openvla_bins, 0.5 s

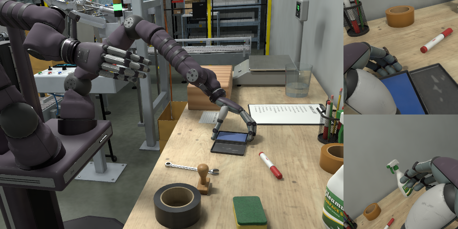R -92 -132 818, 86 21 46, 43 18 -89, 114, tips 15 -24 137, 21 109 141, 4 109 141, -13 110 136, -28 111 118. L 210 80 1109, -4 99 -15, -93 1 37, 111, tips 15 22 138, 21 -104 140, 4 -104 140, -12 -108 135, -28 -103 121. Camera 519, -7 -93 -37

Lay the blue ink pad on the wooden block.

128 128 128 128 128 128 255 128 128 128 128 128 128 128 128 128 128 128 128 128 128 128 127 127 128 128 128 128 195 128 106 132 127 143 129 128 135 128 128 132 128 129 130 129
